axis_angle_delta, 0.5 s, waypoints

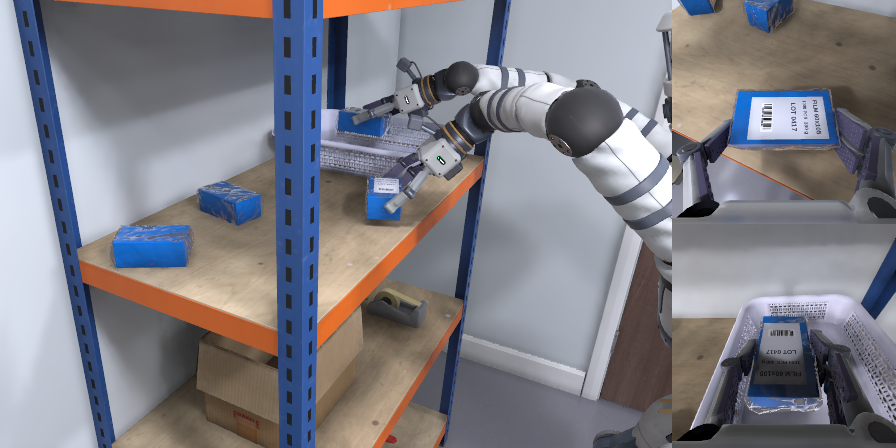R 734 -108 1069, 89 6 -45, 4 -100 -4, 63. L 564 136 992, 63 27 -72, 39 -92 0, 111. Camera 189 1062 1385, 42 -81 -42, -88 -48 3

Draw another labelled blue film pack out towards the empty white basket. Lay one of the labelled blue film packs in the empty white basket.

right position: 3.4 -5.1 -4.2; rotation: 0.02 -0.38 0.92 0.9; gripper: 4.4
left position: -0.1 -0.7 -0.7; rotation: 0.00 0.00 -1.00 0.5; gripper: 9.1
